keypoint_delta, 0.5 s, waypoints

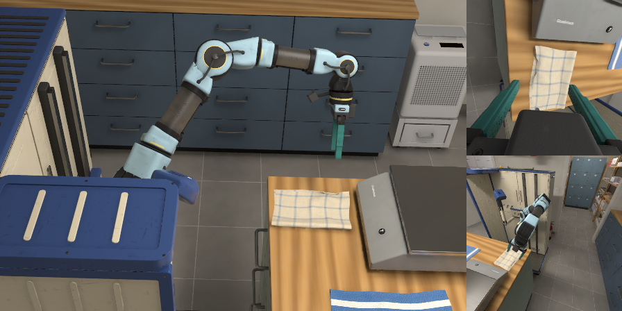R 319 1199 1326, -2 90 -44, -4 -44 -90, 80. Camera 2242, 1 68 73, 100 -2 0

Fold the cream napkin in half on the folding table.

R500486499500501504500504503
